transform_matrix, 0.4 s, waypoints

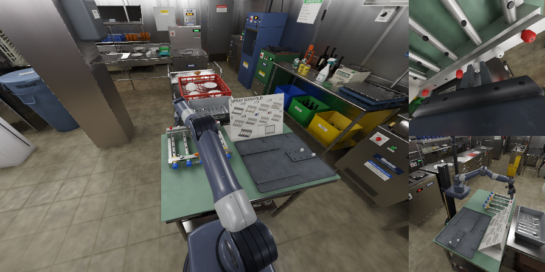R 784 98 114, 33 -10 -94, 31 95 0, 17. Base. Camera 22 136 721, 70 -16 -69, -22 -98 0
matrix: -0.893 0.309 0.326 0.784 0.291 0.951 -0.104 0.098 -0.343 0.002 -0.939 0.114; gripper: 0.017
base: 0.000 0.000 0.000

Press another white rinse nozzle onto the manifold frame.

matrix: -0.894 0.309 0.325 0.784 0.291 0.951 -0.105 0.098 -0.342 0.001 -0.940 0.104; gripper: 0.000
